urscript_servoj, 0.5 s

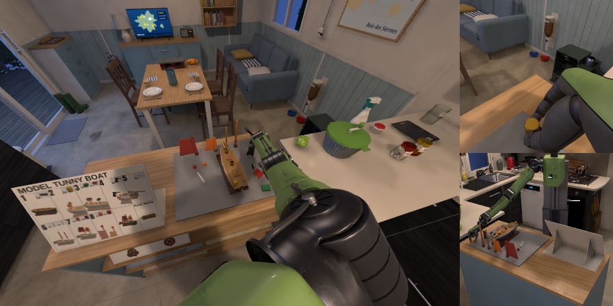R joints 37 34 27 -30 81, 596 -595 31, 48 6 -88, 12 -99 0, 7, tips 15 30 125, 15 60 126, 7 44 68, -10 40 60. Torso joints 877. Base. Head -37 49. Camera 112 -47 730, 53 -39 -75, -60 -80 0
servoj([0.6382, 0.5853, 0.4759, -0.5260, 1.4082])
rq_move(237)
set_thumb([0.015, 0.030, 0.125])
set_index([0.015, 0.060, 0.126])
set_middle([0.007, 0.044, 0.068])
set_ring([-0.010, 0.040, 0.060])
set_torso([0.877])
set_base([0.000, 0.000, 0.0000])
set_head([-0.6427, 0.8525])

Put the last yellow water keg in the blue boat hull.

servoj([0.5006, 0.6054, 0.7785, -0.6905, 1.4694])
rq_move(255)
set_thumb([0.015, 0.041, 0.122])
set_index([0.017, 0.051, 0.123])
set_middle([0.007, 0.044, 0.063])
set_ring([-0.010, 0.042, 0.056])
set_base([0.000, 0.000, 0.0001])
set_head([-0.6412, 0.8529])
